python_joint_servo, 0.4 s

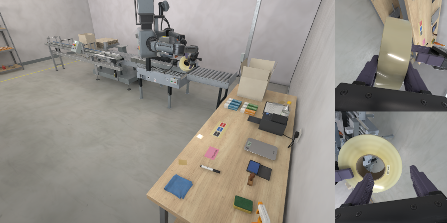R joints 99 63 -107 114 -42 26 -31, 449 -154 1260, 0 70 -71, 0 -71 -70, 77. L joints 92 41 -95 113 -43 12 -13, 449 -7 1283, 0 -70 -72, 0 -72 70, 52. Torso joints 662. Base. Camera -191 -2102 1898, 17 83 -53, 98 -19 0
right.servo_j([1.719, 1.100, -1.872, 1.996, -0.738, 0.455, -0.536])
right.gripper.move(0.077)
left.servo_j([1.608, 0.720, -1.665, 1.975, -0.750, 0.216, -0.232])
left.gripper.move(0.052)
torso.move(0.662)
base.move(0.000, 0.000, 0.000)

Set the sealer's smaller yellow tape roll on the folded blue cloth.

right.servo_j([1.719, 1.100, -1.872, 1.996, -0.737, 0.455, -0.537])
left.servo_j([1.603, 0.728, -1.661, 1.977, -0.739, 0.221, -0.235])
left.gripper.move(0.035)
base.move(-0.009, -0.055, -0.025)
